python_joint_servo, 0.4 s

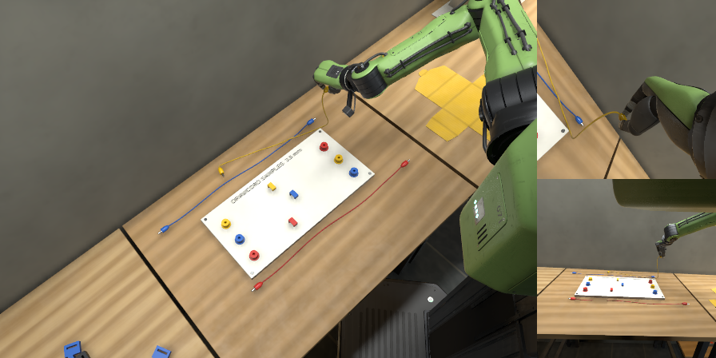R joints -36 74 110 -59 77, 373 -544 178, 1 -42 -91, 87 -44 21, 3, tips 14 33 124, 16 56 126, 6 45 64, -10 43 57. Torso joints 836. Base. Camera 369 298 1104, 12 -49 -86, -99 -13 -6
arm.servo_j([-0.632, 1.294, 1.924, -1.026, 1.350])
arm.gripper.move(0.003)
arm.move_thumb(0.014, 0.033, 0.124)
arm.move_index(0.016, 0.056, 0.126)
arm.move_middle(0.006, 0.045, 0.064)
arm.move_ring(-0.010, 0.043, 0.057)
torso.move(0.836)
base.move(0.000, 0.000, 0.000)

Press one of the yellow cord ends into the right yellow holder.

arm.servo_j([-0.669, 1.266, 1.823, -0.682, 1.479])
arm.gripper.move(0.000)
arm.move_thumb(0.016, 0.041, 0.122)
arm.move_index(0.018, 0.049, 0.123)
arm.move_middle(0.006, 0.045, 0.063)
arm.move_ring(-0.010, 0.043, 0.056)
